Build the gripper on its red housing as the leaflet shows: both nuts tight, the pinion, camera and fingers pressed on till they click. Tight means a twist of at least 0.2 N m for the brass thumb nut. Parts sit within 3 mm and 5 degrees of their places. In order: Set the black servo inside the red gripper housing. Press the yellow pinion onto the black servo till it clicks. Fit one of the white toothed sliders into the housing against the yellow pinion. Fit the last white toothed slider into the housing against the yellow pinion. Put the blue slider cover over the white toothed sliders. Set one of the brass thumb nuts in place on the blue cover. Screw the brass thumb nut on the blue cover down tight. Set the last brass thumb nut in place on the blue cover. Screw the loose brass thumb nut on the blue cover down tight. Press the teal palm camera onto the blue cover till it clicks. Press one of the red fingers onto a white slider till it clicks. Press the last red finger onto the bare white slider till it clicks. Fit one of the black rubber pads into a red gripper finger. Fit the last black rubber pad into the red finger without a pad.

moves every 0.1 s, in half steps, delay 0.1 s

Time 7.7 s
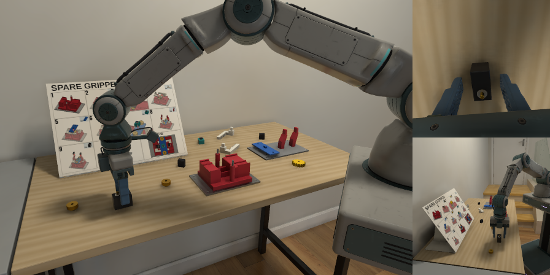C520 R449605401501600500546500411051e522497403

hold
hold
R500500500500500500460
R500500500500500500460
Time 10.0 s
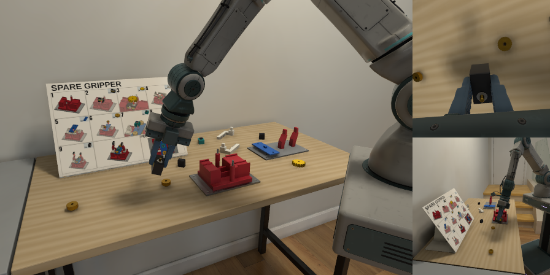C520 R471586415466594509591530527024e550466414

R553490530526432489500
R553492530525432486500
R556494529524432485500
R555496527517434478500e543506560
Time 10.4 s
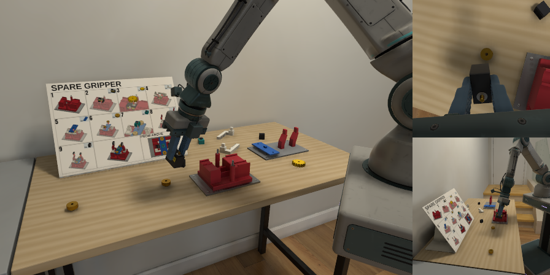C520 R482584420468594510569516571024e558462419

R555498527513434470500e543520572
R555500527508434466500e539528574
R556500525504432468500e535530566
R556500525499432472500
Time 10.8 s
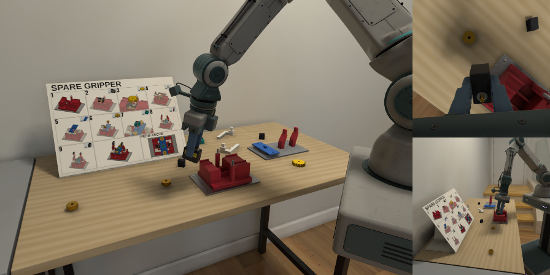C520 R492584425479598508536500593024e567465432

R558504526496430475500
R561508529497430480500
R563512530498432486500
R555520527499450492500e538518536
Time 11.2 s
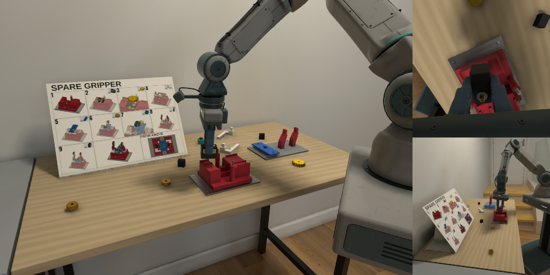C520 R505584431497600501482498598024e574470443

R539524522500470497500
R522520511498486499500
R508506503500496500500
hold
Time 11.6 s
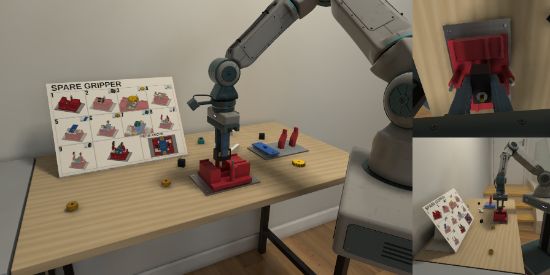C520 R513588435500600500458500591024e580473448

hold
R500500500
R500504500500498500500
R497512498
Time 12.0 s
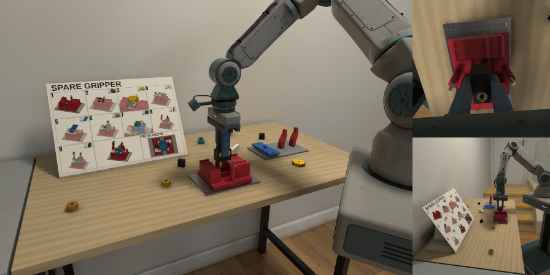C520 R513588435500600500458500591024e580473448

R495518496
R497516498
R500514500
R500516500
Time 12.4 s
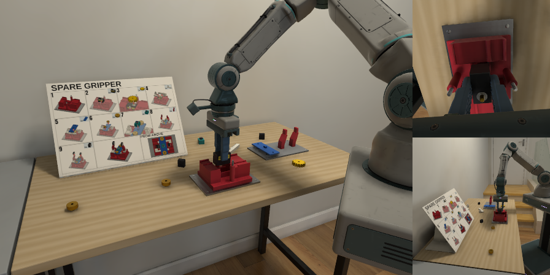C520 R513591434500600500457500590024e578475449

R500520500
R500522500
R502522501
R500524500
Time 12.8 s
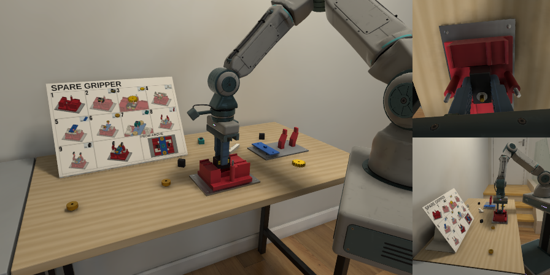C520 R513594434500600500457500590024e576476449

R500524500
R500522500
R500514500
R500508500
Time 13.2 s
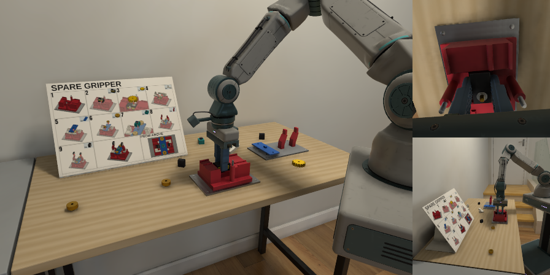C520 R513599434500600500457500590024e574479450

hold
hold
R500502500500500500510
R500500500500500500509
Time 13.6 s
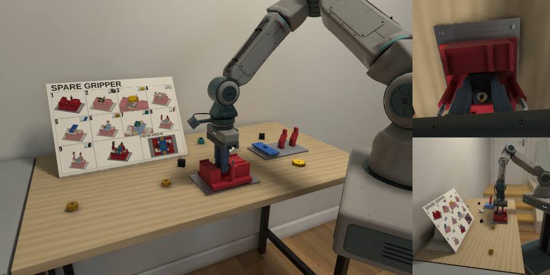C520 R513600434500600500457500590026e573479450

hold
hold
hold
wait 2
R500480500
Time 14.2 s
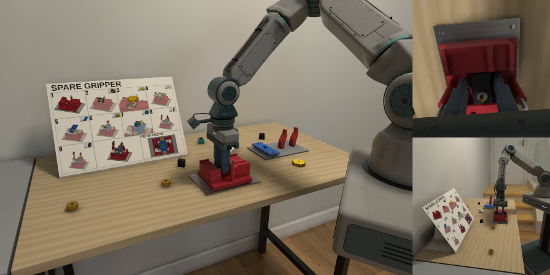C520 R513600434500600500457500590033e573479450

R502462501e522482497
R508448503e532474494
R520450507500504503500e541466488
R544460518506512509500e560448477
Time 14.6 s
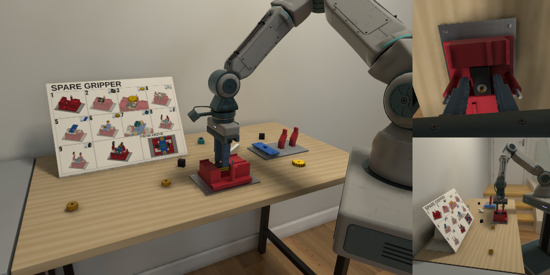C520 R513594435500600500457500590033e577476449

R570472530510520517500
R580484537515524524500
R576494539518524526500
R572498537521524526537
